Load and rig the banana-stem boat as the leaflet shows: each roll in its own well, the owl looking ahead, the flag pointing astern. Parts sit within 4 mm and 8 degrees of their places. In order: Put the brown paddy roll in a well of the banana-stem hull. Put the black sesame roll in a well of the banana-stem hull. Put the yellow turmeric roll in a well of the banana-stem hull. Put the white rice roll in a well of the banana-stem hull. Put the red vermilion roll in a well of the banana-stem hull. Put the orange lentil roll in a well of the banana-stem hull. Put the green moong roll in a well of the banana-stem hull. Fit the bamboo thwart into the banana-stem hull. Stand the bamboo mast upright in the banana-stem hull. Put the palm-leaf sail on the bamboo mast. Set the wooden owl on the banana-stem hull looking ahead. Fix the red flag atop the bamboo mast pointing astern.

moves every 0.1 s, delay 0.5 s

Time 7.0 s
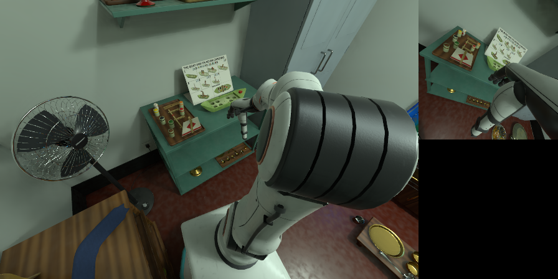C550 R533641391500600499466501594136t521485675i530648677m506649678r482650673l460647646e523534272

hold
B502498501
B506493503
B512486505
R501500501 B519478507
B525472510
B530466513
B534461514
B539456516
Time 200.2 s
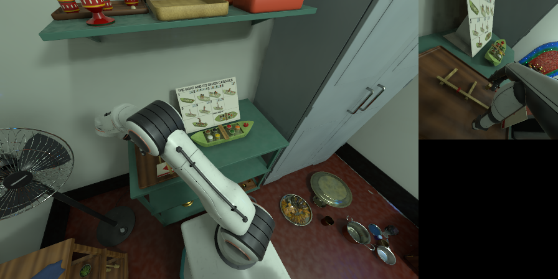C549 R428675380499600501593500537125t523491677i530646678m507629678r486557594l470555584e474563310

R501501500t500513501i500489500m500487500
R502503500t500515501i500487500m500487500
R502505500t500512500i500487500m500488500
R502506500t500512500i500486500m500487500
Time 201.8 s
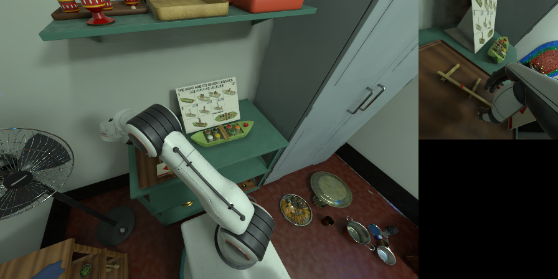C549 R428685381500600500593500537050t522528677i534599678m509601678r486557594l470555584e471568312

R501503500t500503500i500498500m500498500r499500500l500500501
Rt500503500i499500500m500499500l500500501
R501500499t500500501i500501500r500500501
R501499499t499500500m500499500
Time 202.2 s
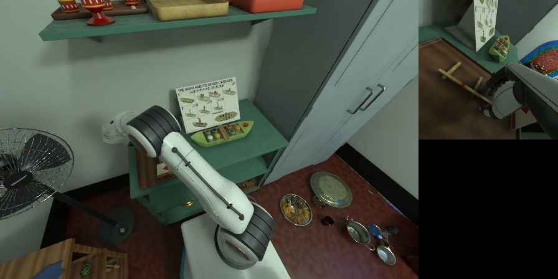C549 R428688381499600501593500537031t522539677i534592678m509591678r486557594l470555584e471569313

Rt500504499i500498499m500498499r500500499l500500499
Rt500502500i500499500m500499500r500500501l501500500
Rt500504500i500497500m500496500r500500501l501500500
Rl500500501
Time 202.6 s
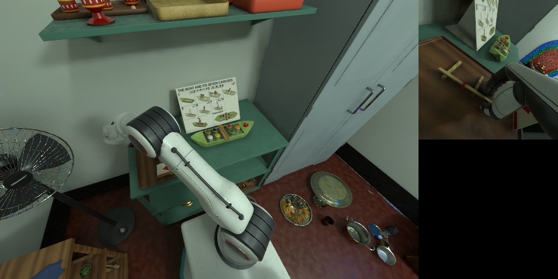C549 R428689381499600501593500537028t522541676i533590678m509590678r485557594l470555585e470570313

Rt500504500i500496500m500495500
Rt500504500i500496500m500496500
Ri500496500m500496500
Rt500504500i500496500m500495500r500500499l500500499
Rt500504500i500496500m500495500
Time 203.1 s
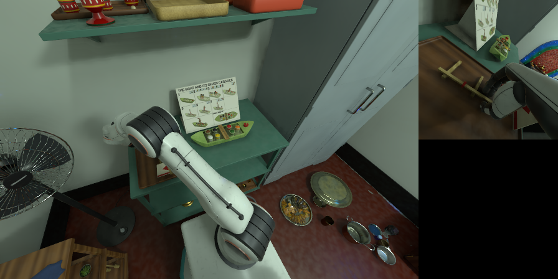C549 R428689381499600501593500537024t522543676i533589678m509589678r486557594l470555585e470570313

Ri500496500m500495500
Rt499504500i500496500m500495500
Rt499499500i500496500m500501500
Ri500496500
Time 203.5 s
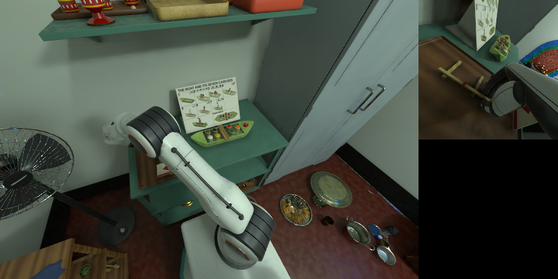C549 R428689381499600501593500537014t522548676i534584678m509583678r486557594l470555585e470570313

Rt500503499i500500499m500497499
Rt501509498i499499499m500495499r500500498l500500498
Rt501512497i499498499m499494498r500500496l501501496
Rr500500496
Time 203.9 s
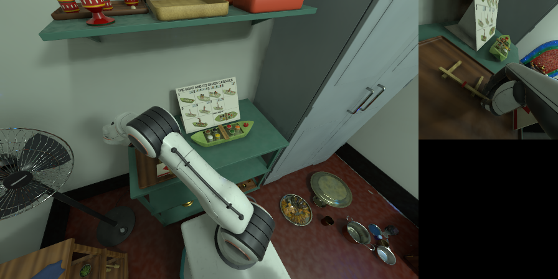C549 R428689381499600501593500537006t522551677i534579678m509578678r486557594l470555584e470570313

Rt501509498i499496499r500500496l501501496
Rr500500496l501501497
Rr500501496l500501497
Rr500501496l500501497
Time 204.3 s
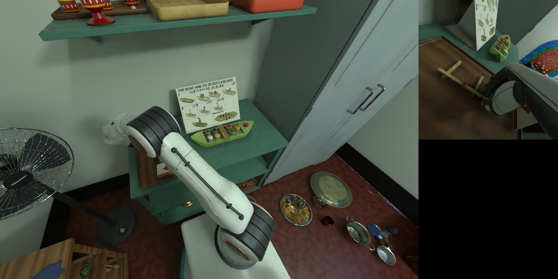C549 R428689381499600501593500537005t522552676i533578678m509577678r486557592l470555583e470570313

R501498499
R501496499r500501496l500501497
R502494500
R502492500t500508497r499501497l500501497
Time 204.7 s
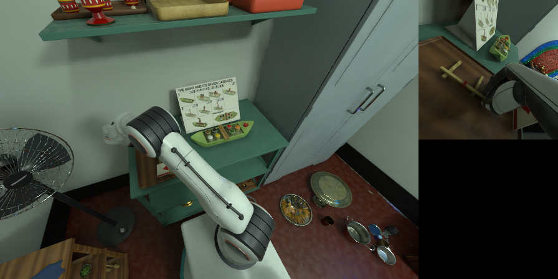C549 R428689381499600501593500537004t521553677i533578678m508577678r486557587l470557578e470570313

R501490500
R500489499r499502498
R501488499
R501488499
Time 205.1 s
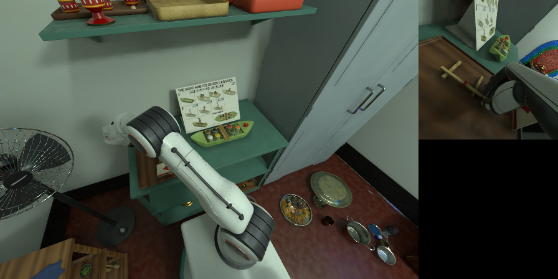C549 R428689381499600501593500537004t522553677i533578678m508577678r486558583l470558575e470569313

R501488499
R501489500
R502492500
hold
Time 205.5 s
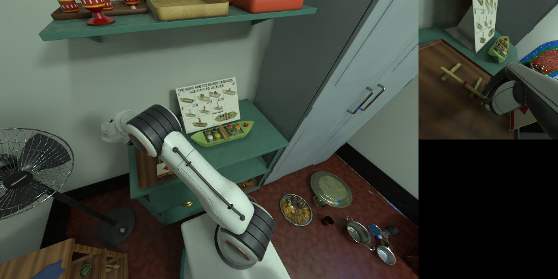C549 R428684381499600501593500537004t521552676i533578678m508577678r485560580l469559572e472567312

R501498499
hold
hold
R501490500499499498500
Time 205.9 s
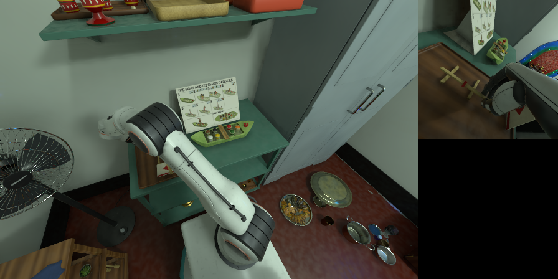C549 R428680381499600501593500537004t521552676i533578678m508577678r485560580l469559572e473566311

R501480501498497496500
R502472501497496495500
R504469501497495494500
R508468502497494493500
R511470504496493492500
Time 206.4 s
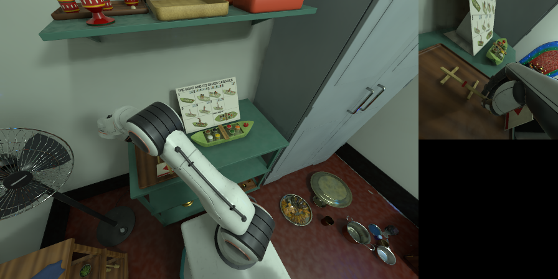C549 R428679381500600500593500537004t521552676i533578678m508577678r485560580l469559572e473565311

R512476505495493490500
R512483506495492489500
R512486506495491489500
R514485506495491489500
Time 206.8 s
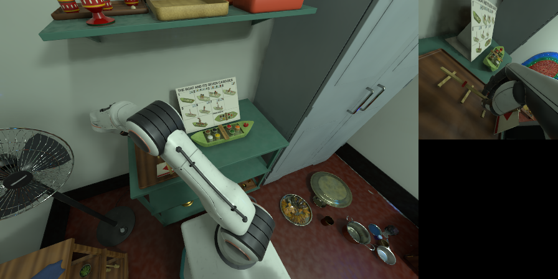C549 R429667381508600496590495544004t521552676i533578678m508577678r485560580l469559572e474564310

R515485506495492488500
R516486507496492488500
R517487507495491489500
R517486506495491489500
